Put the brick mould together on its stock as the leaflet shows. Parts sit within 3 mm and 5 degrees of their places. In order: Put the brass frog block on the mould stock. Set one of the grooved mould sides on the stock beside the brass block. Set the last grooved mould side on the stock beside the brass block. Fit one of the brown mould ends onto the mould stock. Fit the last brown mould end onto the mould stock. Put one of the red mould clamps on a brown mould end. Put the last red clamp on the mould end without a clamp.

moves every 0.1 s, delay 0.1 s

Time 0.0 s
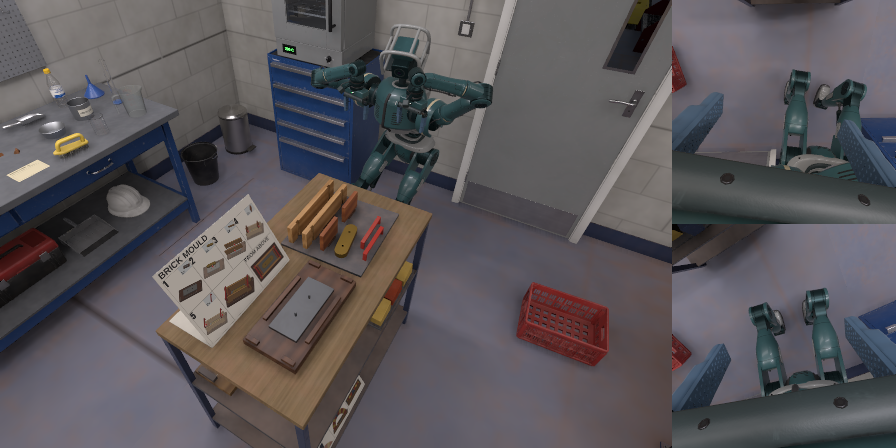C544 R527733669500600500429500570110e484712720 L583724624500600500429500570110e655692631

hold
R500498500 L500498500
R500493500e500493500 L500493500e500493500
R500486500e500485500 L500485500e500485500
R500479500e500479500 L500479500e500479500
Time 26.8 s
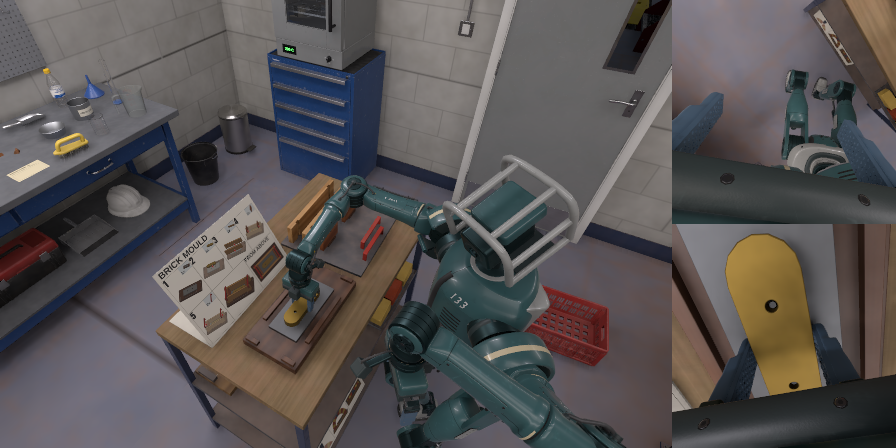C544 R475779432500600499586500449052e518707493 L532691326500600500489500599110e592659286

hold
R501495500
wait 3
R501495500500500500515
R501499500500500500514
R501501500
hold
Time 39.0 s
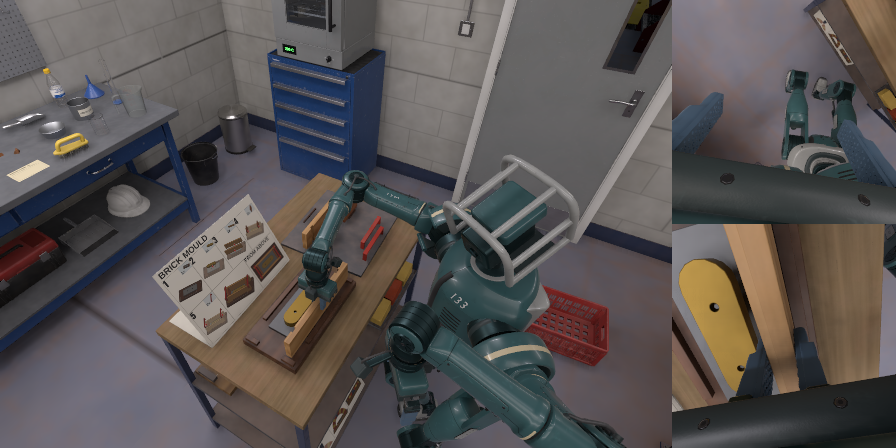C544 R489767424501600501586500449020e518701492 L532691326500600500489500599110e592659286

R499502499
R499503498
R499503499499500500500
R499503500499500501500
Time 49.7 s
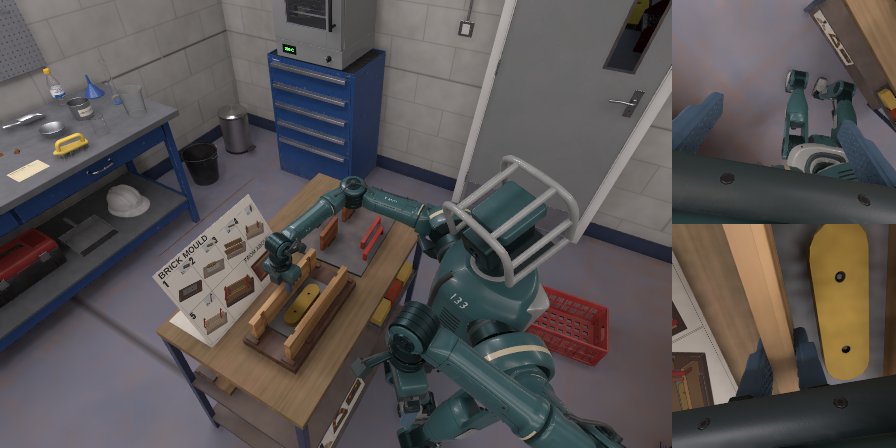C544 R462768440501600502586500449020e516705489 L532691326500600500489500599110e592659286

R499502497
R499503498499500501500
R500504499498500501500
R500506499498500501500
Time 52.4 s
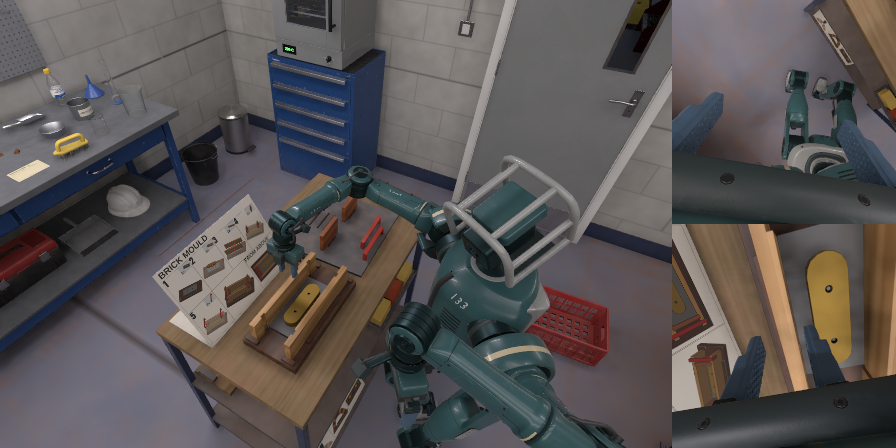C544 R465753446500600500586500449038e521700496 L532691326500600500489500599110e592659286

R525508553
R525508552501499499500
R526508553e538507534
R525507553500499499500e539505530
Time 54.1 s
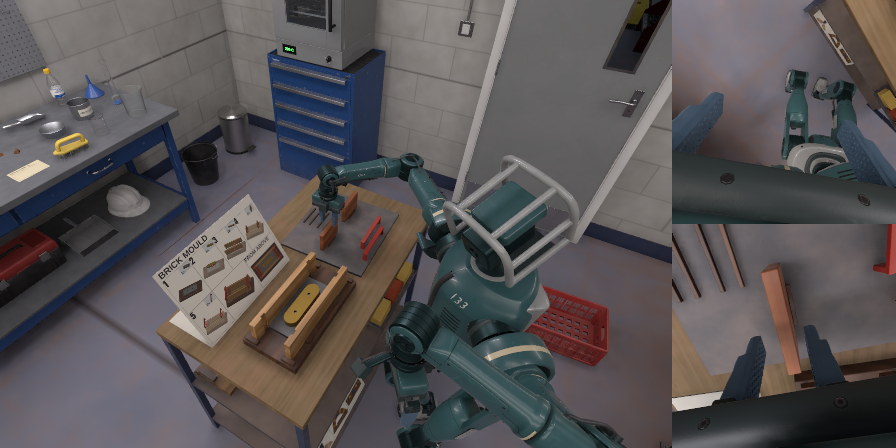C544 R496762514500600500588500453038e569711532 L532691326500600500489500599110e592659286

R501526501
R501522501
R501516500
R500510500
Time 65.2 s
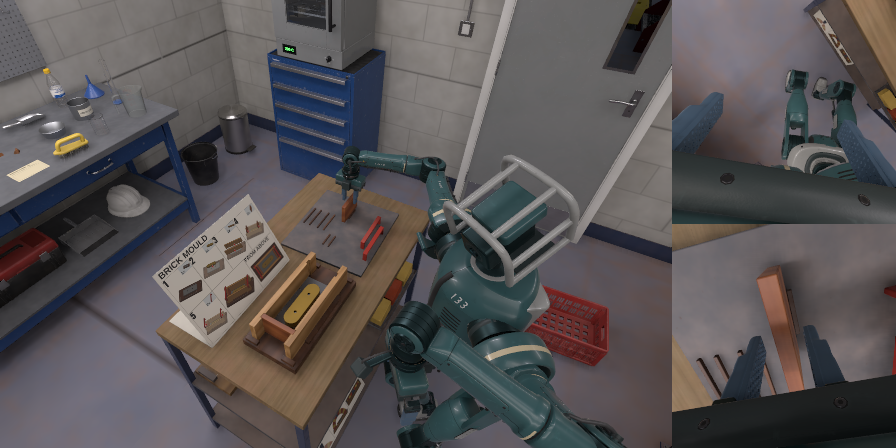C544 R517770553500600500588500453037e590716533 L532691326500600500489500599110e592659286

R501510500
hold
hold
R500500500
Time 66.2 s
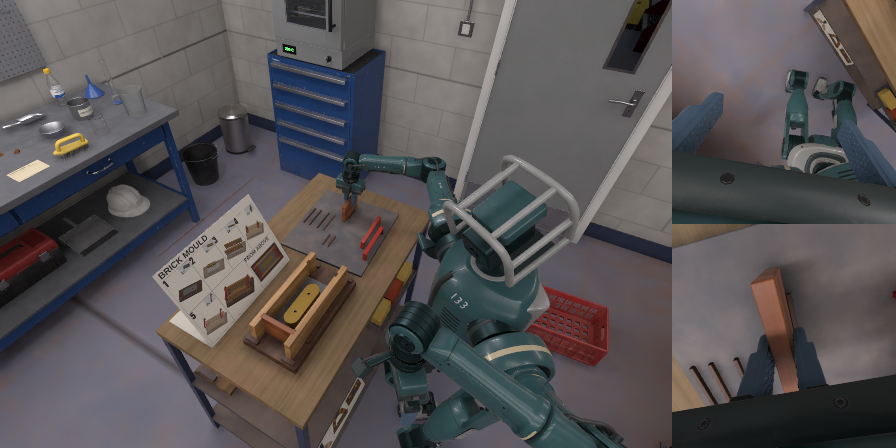C544 R518773553500600500588500453016e590716533 L532691326500600500489500599110e592659286

hold
R500498500
R499485498500499500500
R498470493500497499500
R494462479500491499500
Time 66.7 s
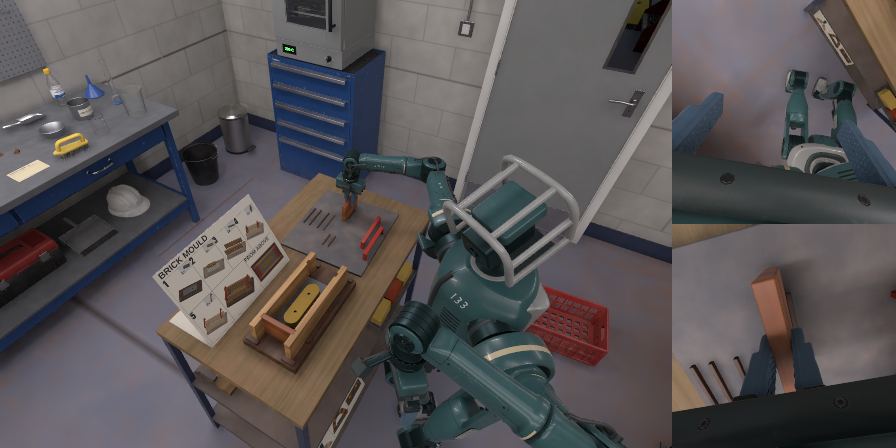C544 R518771553500600500588500453015e590716533 L532691326500600500489500599110e592659286

R490463464500484500500e492501500
R487471454500479500500e489501500
R486478450499477500500
R486485448499476499500
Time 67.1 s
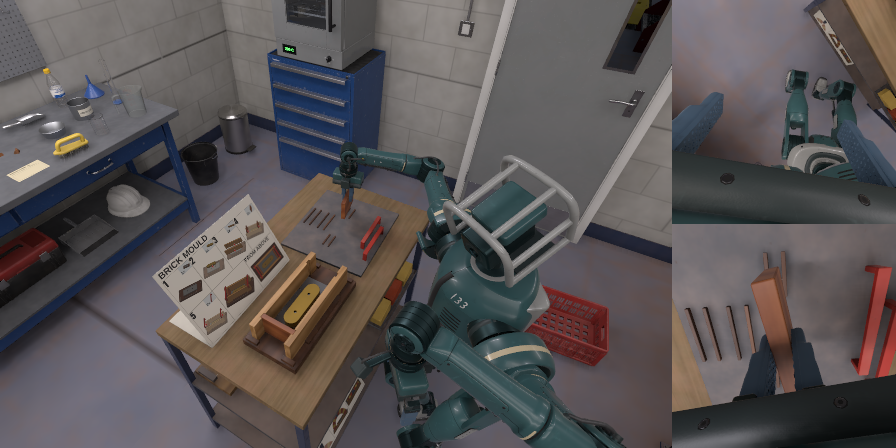C544 R514756540500600501596500472015e588716534 L532691326500600500489500599110e592659286

R486488446499475500500
R485490446500475500500
R484491446500475500500
R483491445499475500500
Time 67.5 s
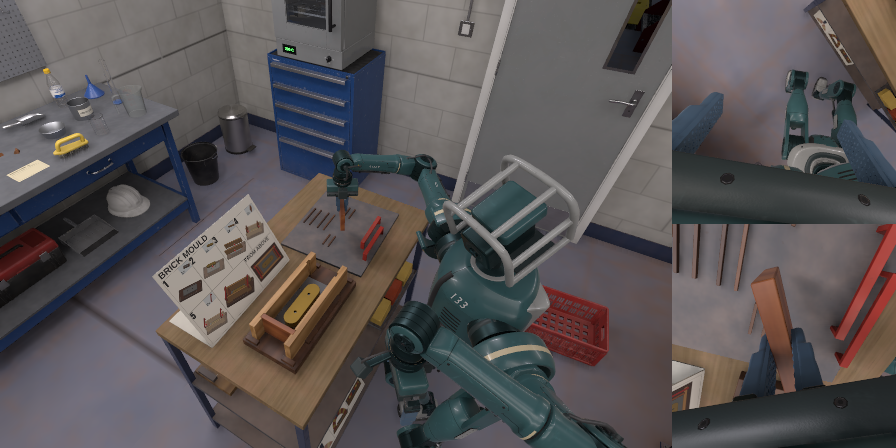C544 R508751518500600501600500508015e579713533 L532691326500600500489500599110e592659286

R482491445499475500500
R484492445500475500500
R486493446500475500500
R487492446499475500500e464486486
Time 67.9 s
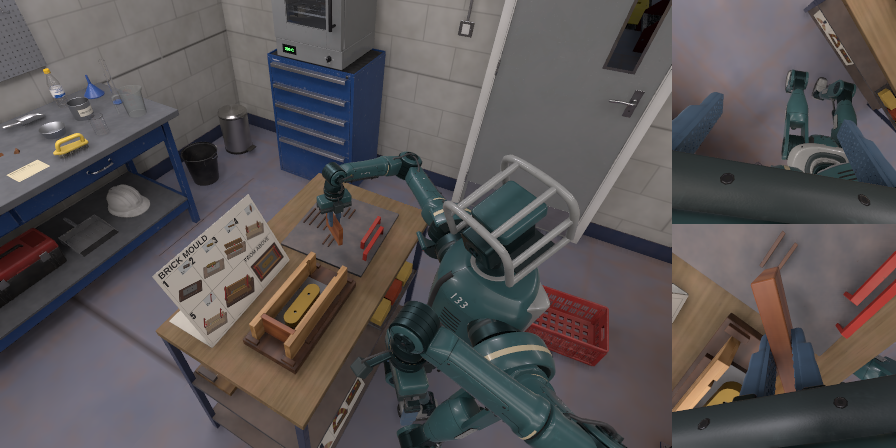C544 R501747495500600501590499544015e565709530 L532691326500600500489500599110e592659286

R486492446499475500500
R485492446500475500500
R486494448500476500500
R489500459499481500500
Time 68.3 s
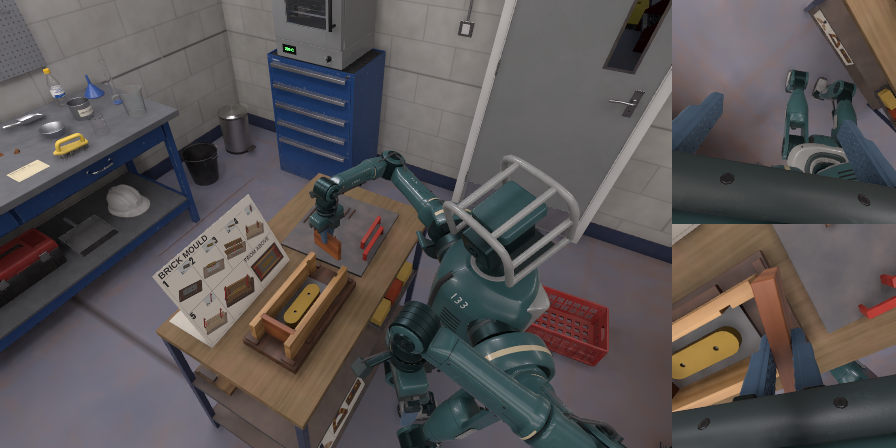C544 R495744471501600501568499573015e548703523 L532691326500600500489500599110e592659286

R492505472499487500500
R496505487500493500500
R499501496500498501500
R500500500
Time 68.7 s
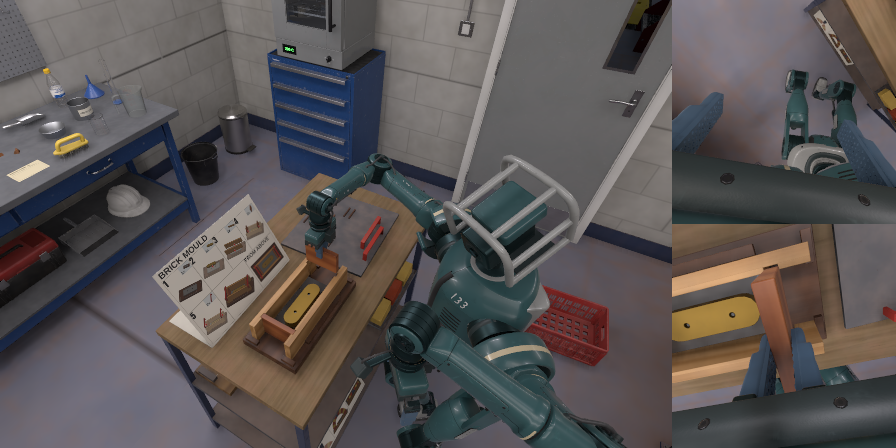C544 R491745459501600500551499586015e538701516 L532691326500600500489500599110e592659286

hold
hold
hold
R500503501
R500506501
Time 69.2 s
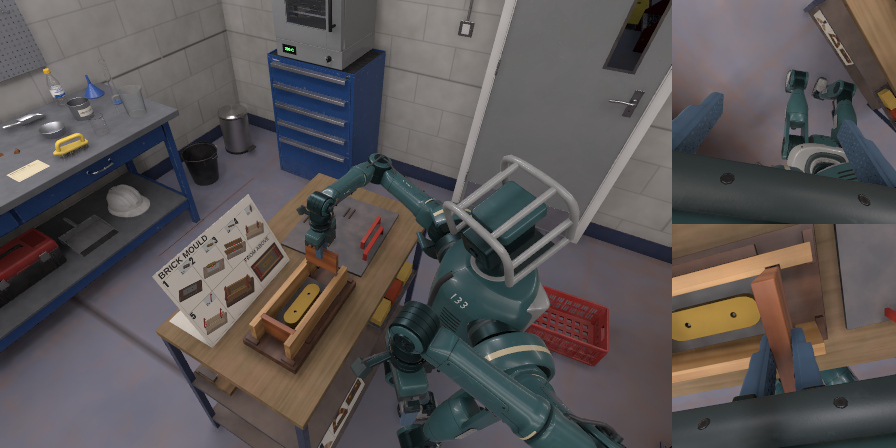C544 R491745458500600500551500586015e538701516 L532691326500600500489500599110e592659286

R499509501
R499509501
R500511500
R500514500
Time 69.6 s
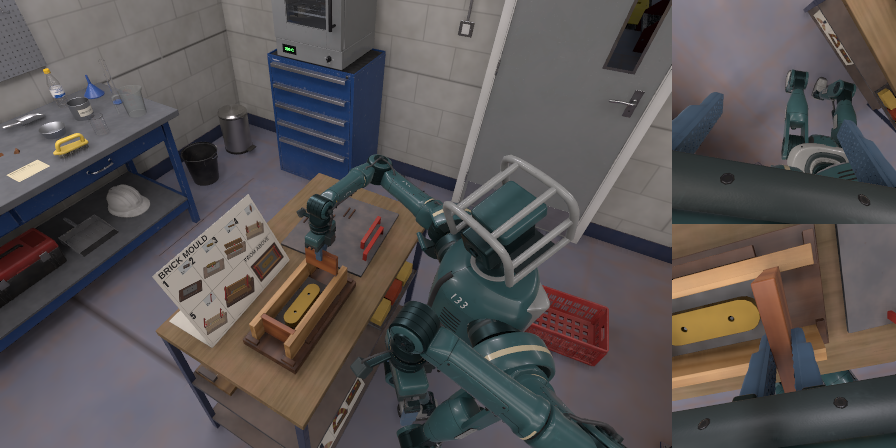C544 R491749459500600500551500586015e538703517 L532691326500600500489500599110e592659286

R500522500
R500528500e500507501
R501531500e500505500
R501530500e500506500
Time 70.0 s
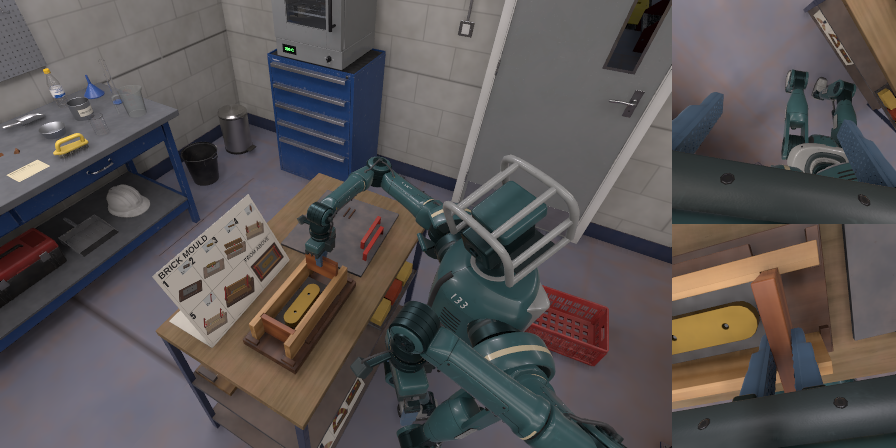C544 R491757459500600500551500586015e539705517 L532691326500600500489500599110e592659286

R500524501e501508502
R500517501
R500511500
R500507500
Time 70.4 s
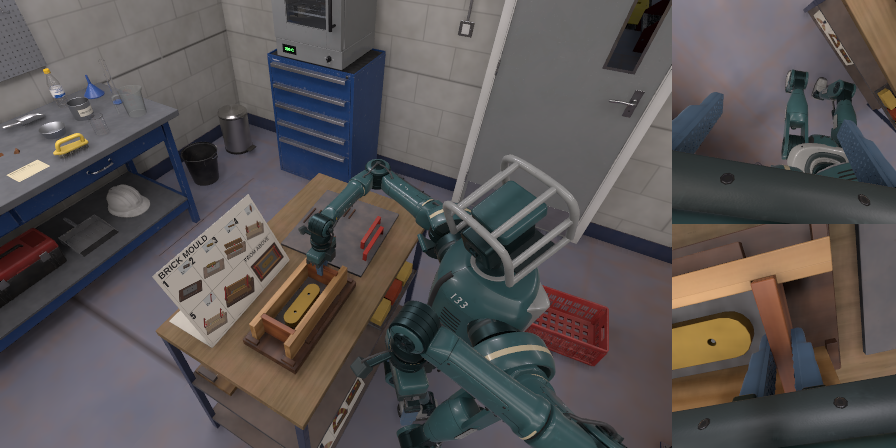C544 R491768459500600500551500586015e539708517 L532691326500600500489500599110e592659286

R500504500
hold
hold
R500500500
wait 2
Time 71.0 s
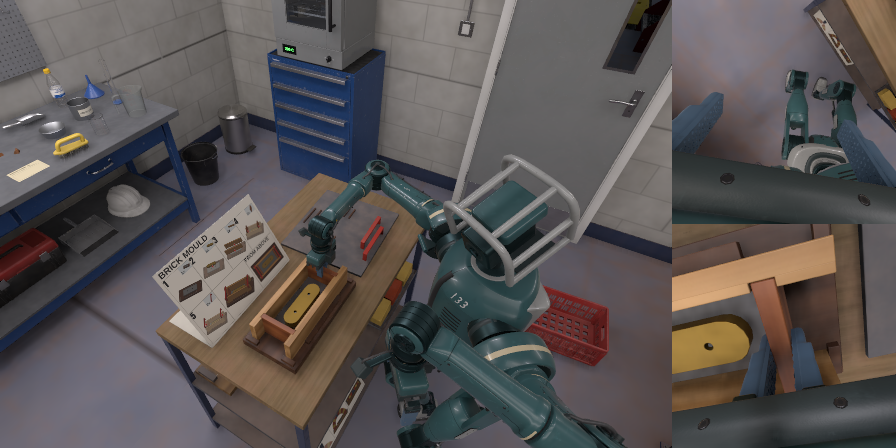C544 R491769459500600500551500586015e538709517 L532691326500600500489500599110e592659286

hold
R500500500500500500514
hold
hold
hold
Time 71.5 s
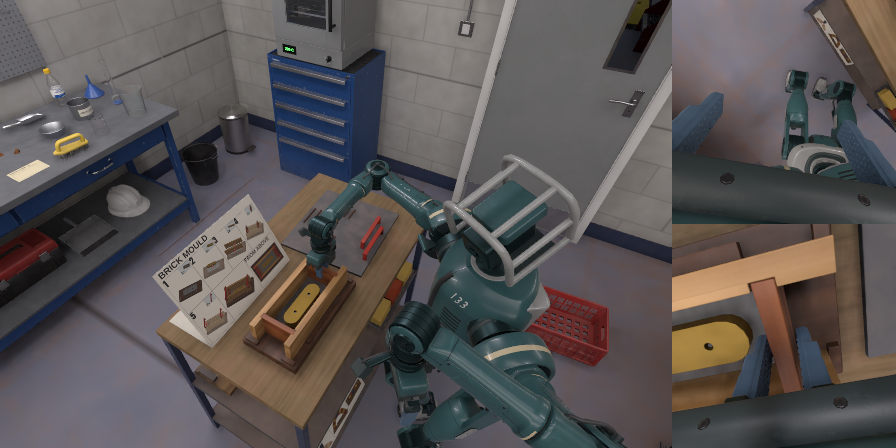C544 R491769459500600500551500586029e538709517 L532691326500600500489500599110e592659286

hold
R500489501
R500475501
R500461501
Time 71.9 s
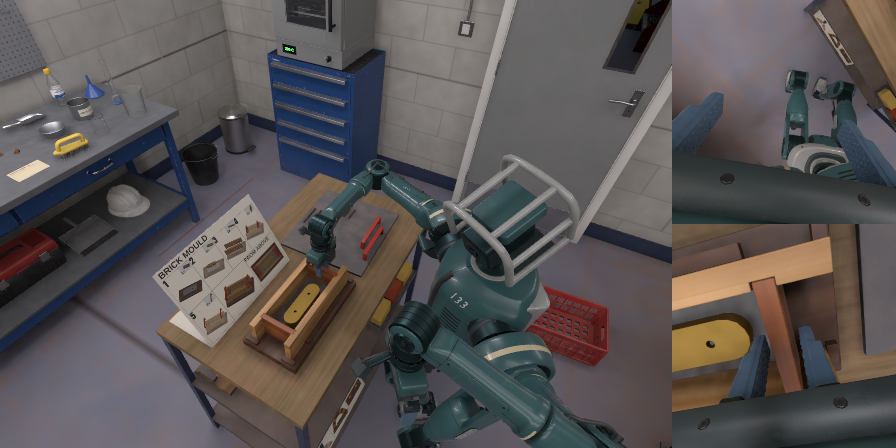C544 R491766459500600500551500586029e539708517 L532691326500600500489500599110e592659286

R502453502500502500500
R511466514500510500500
R522487529500520499500
R528505537500526499500
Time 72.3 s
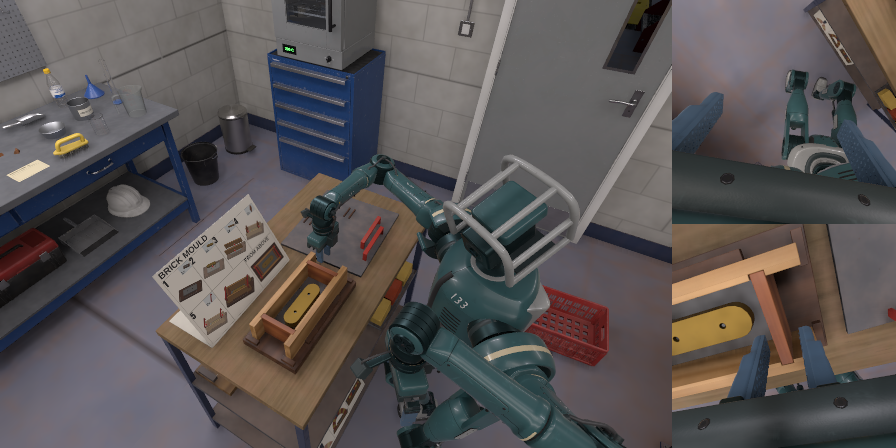C544 R493752461499600500556500583029e541704519 L532691326500600500489500599110e592659286

R529512538500528500500
R530515538500528500500
R530515538500527500500
R529515539500527499500
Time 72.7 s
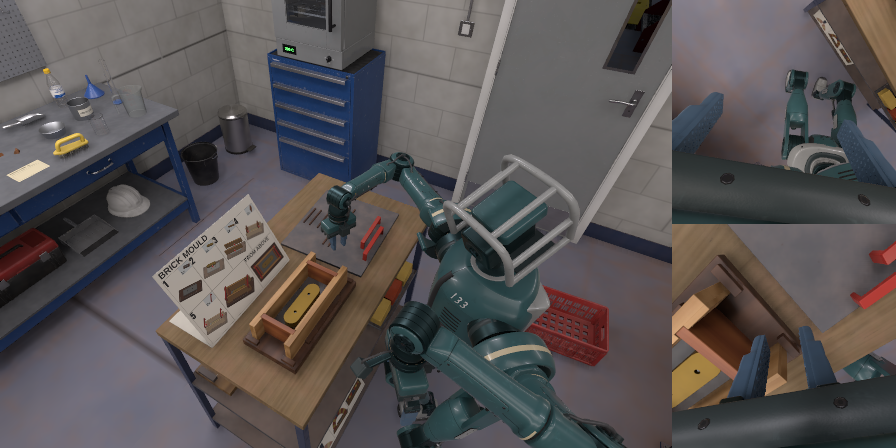C544 R505755477500600500584500555029e559708529 L532691326500600500489500599110e592659286

R528514540500527499500
R528514540501527499500
R529515539501527500500e550511502
R528516538500527500500e549512499
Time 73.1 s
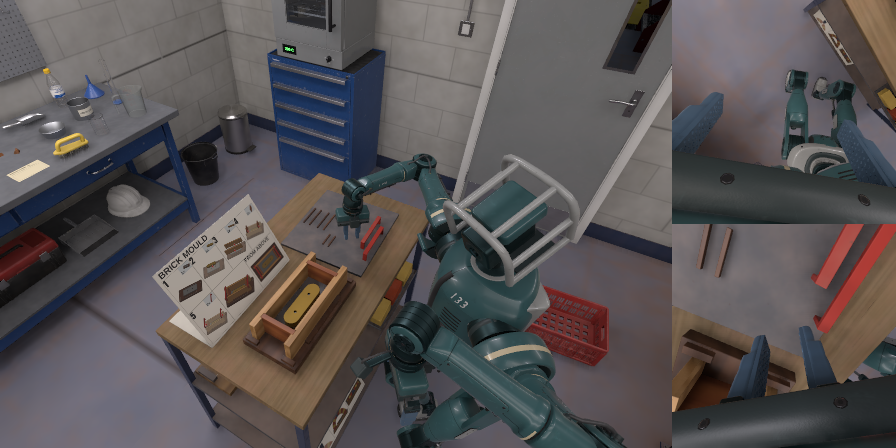C544 R519762496500600500599500513029e581713533 L532691326500600500489500599110e592659286

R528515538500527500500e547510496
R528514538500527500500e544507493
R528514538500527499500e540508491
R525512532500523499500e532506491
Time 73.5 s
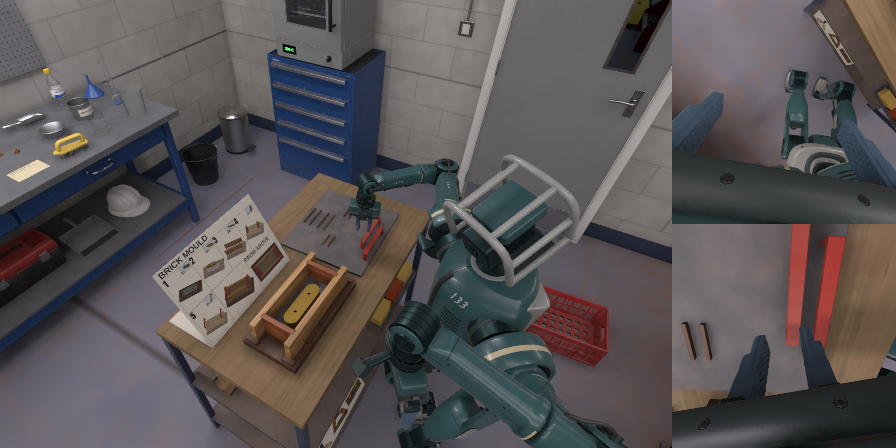C544 R531769512500600499596500473029e601717532 L532691326500600500489500599110e592659286

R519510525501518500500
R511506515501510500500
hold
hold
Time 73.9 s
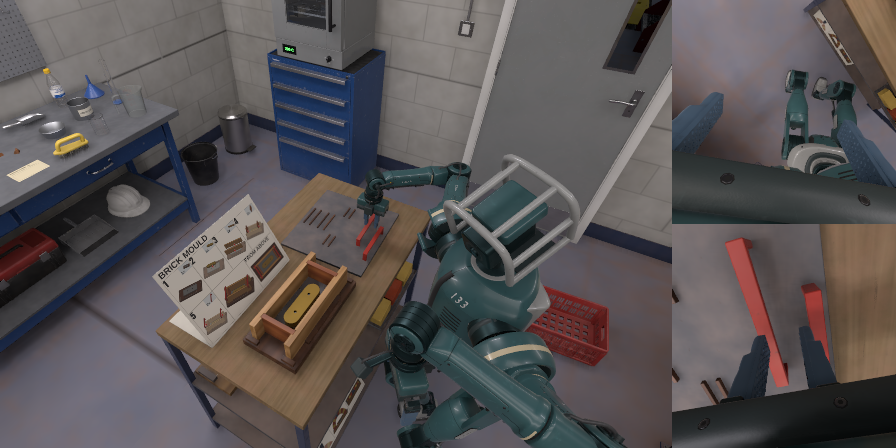C544 R538772521500600500588500453029e612719529 L533691326500600500489500599110e592659286

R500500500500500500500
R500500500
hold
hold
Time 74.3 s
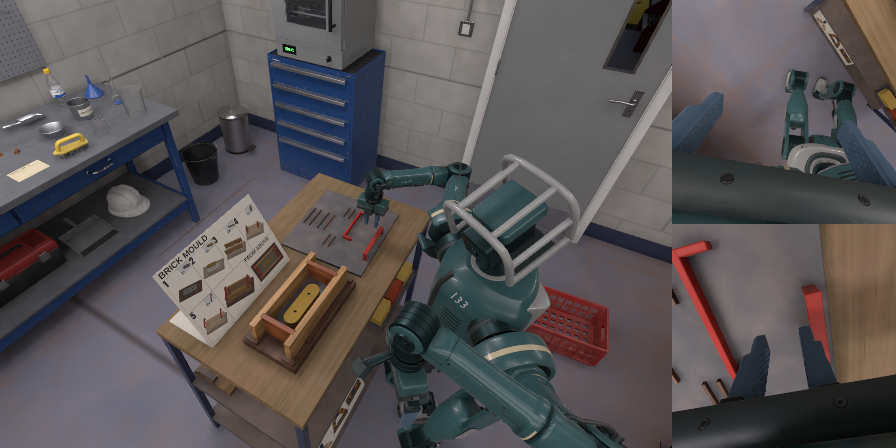C544 R538772521500600500588500453029e612719529 L532691326500600500489500599110e592659286

hold
R491499505500499500510
R481499510
R472499515500499500500
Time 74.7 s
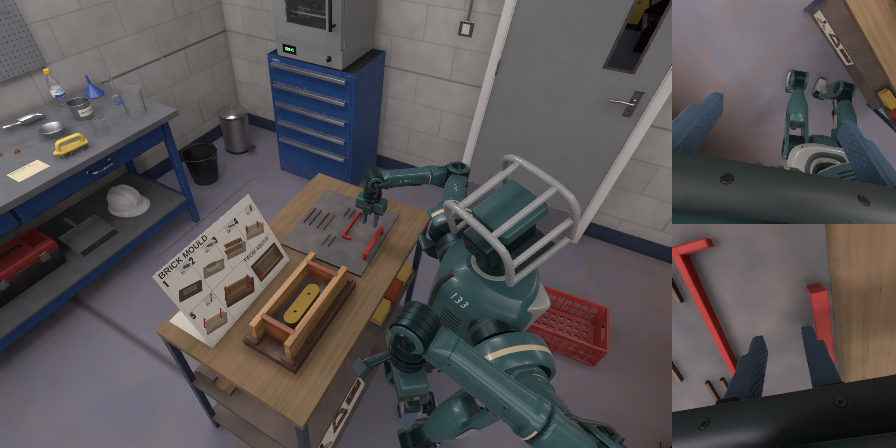C544 R535772523500600500588500453038e611718529 L533691326500600500489500599110e592659286

R468500517
R472500515500499500500
R479500511
R489500506501499500500
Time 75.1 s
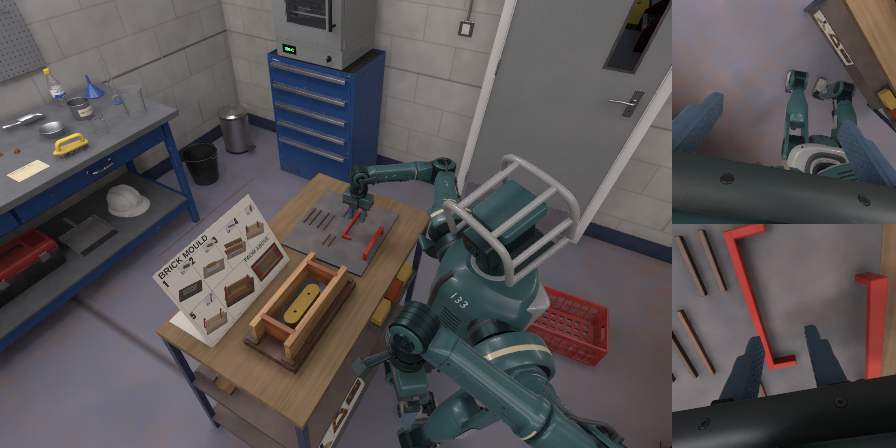C544 R523772529501600499589499454039e599716532 L532691326500600500489500599110e592659286

hold
hold
R500500500500500501500
hold
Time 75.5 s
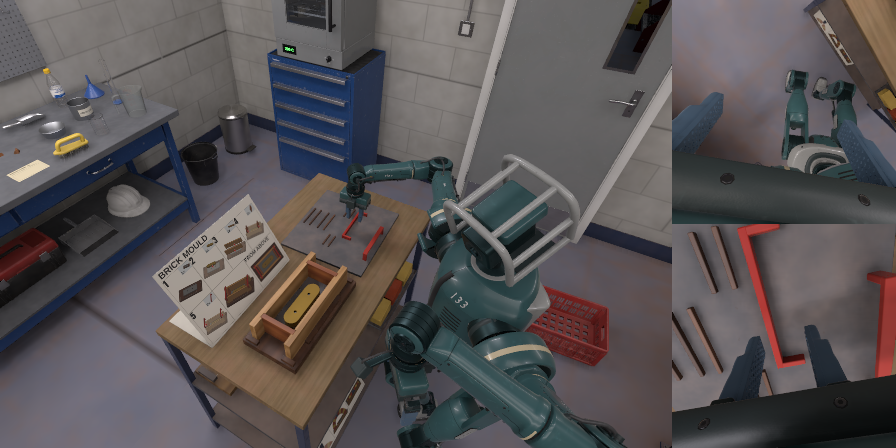C544 R521772530500600500589500455039e596715533 L532691326500600500489500599110e592659286

hold
R500500501500511500490e500502500
R501500503500522499500
R501501505501531499500
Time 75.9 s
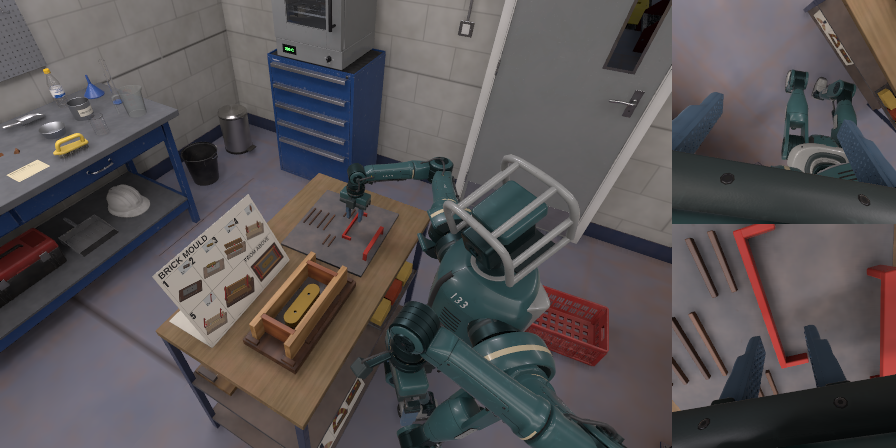C544 R521772530500600500584500446034e597716533 L532691326500600500489500599110e592659286

R501502505502536498500e497502500
R501502505502538497500
R501501505502538497500
R502501505502539495500
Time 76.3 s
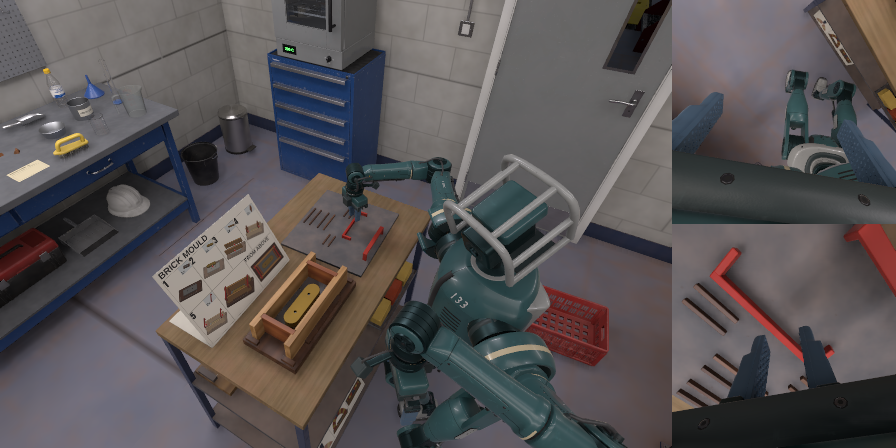C544 R522772532504600501546499411029e595716533 L532691326500600500489500599110e592659286

R502501504502539495500
R502502504501538494500
R503502504500538494500e491502500
R502501503499538494500
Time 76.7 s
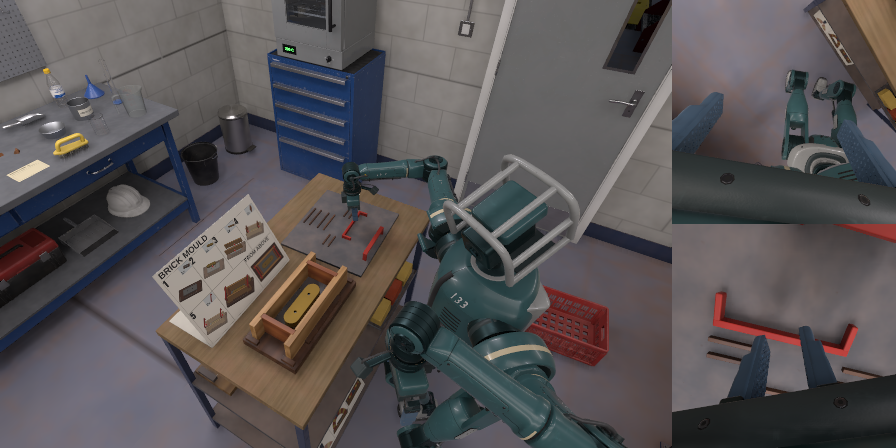C544 R523773534512599499492500400029e592715533 L532691326500600500489500599110e592659286

R502501503498538494500
R502501503497538494500
R501501502496538494500
R500501502495538495500
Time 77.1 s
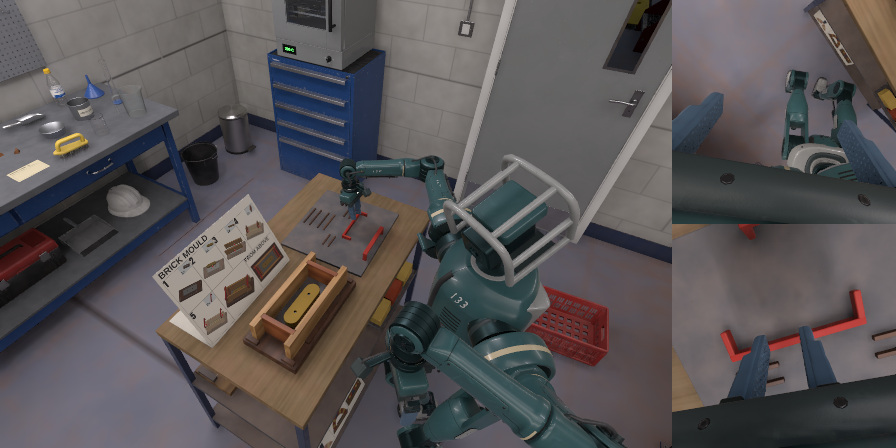C544 R524773535517598487440500420029e589715534 L532691326500600500489500599110e592659286

R499501502495538496500
R498501503495538497500e506504499
R498501503495538498500
R498500503495538499500
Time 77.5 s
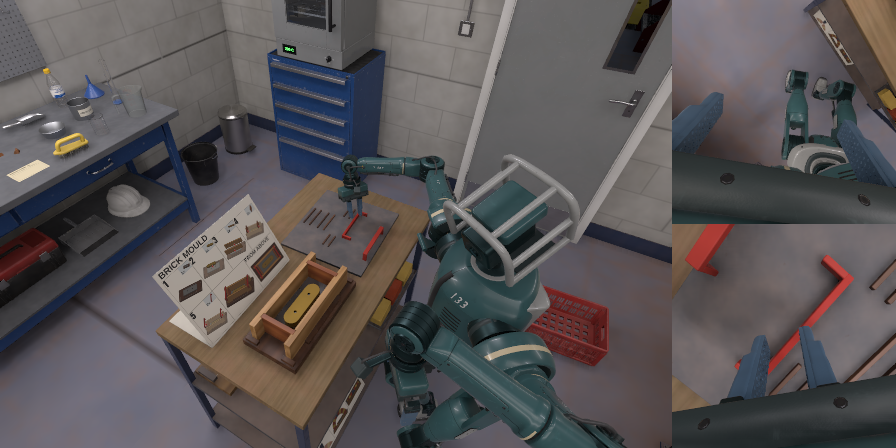C544 R523774536512596473409500458029e589715534 L532691326500600500489500599110e592659286

R497500504496538499500
R497501504497538500500
R497501504498537500500e520506497
R497501504498532500500e517507497
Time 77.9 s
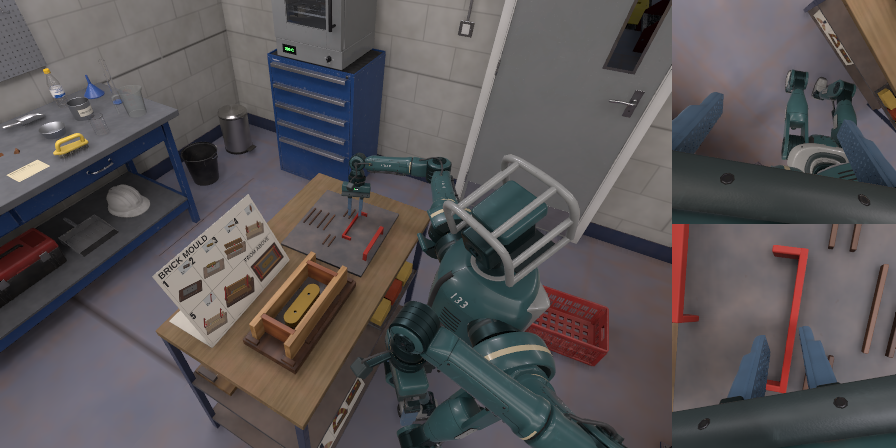C544 R522774538493593465402500519029e595716533 L532691326500600500489500599110e592659286

R498501504499524500500
R499501502500513500500
hold
R500500500
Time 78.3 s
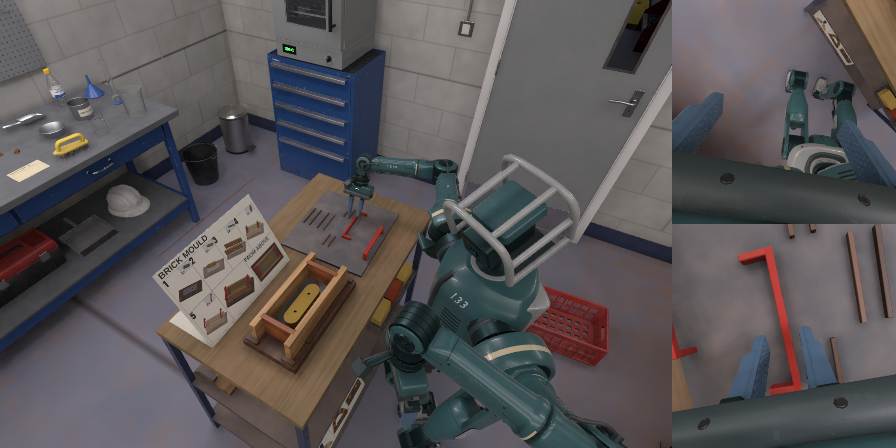C544 R521774539483593467412500547029e601718532 L532691326500600500489500599110e592659286

hold
R500502500
R499509498
R497516495
R497519494
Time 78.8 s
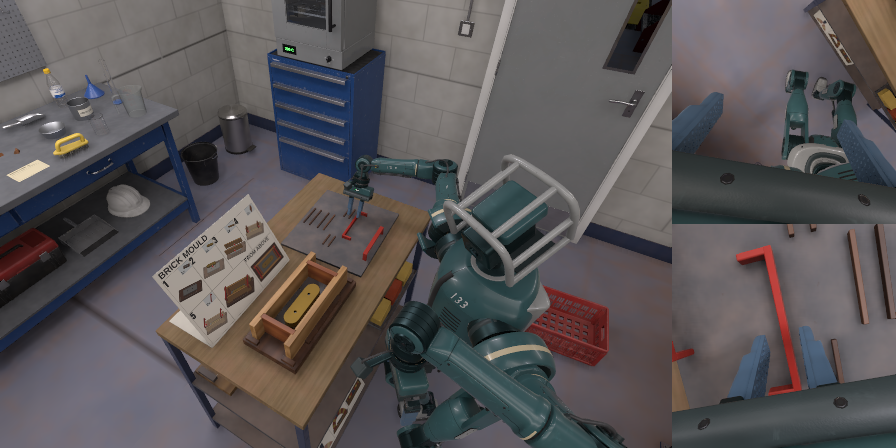C544 R521777538483593468412500547029e601718532 L532691326500600500489500599110e592659286

R497518494
R498514495
R498510496
R499506498
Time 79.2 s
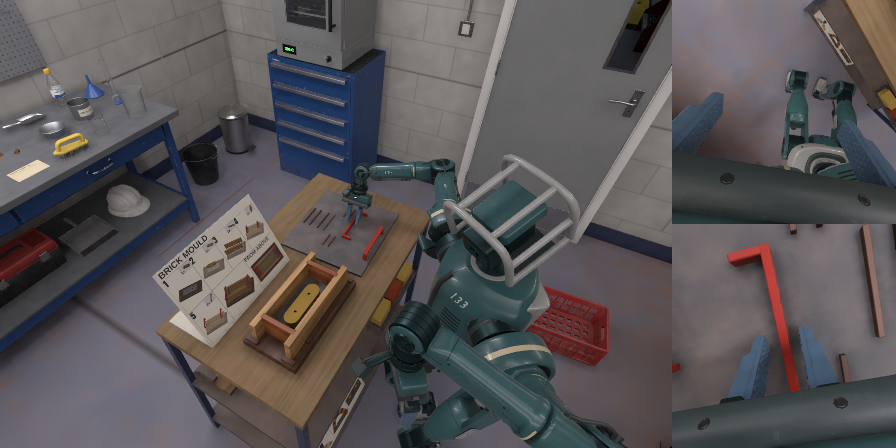C544 R520784536483593467411500546029e599717532 L532691326500600500489500599110e592659286

R499503499
hold
hold
hold
R500500500500500501470
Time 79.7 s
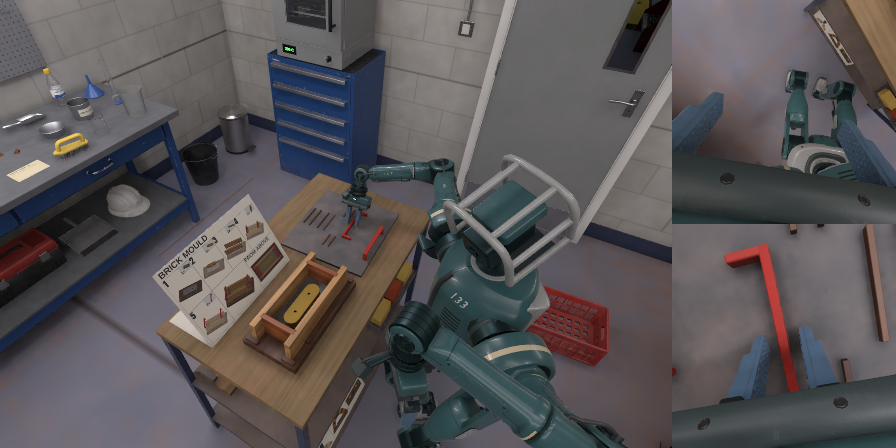C544 R519785535483593467411500546029e599717532 L532691326500600500489500599110e592659286

hold
hold
hold
hold
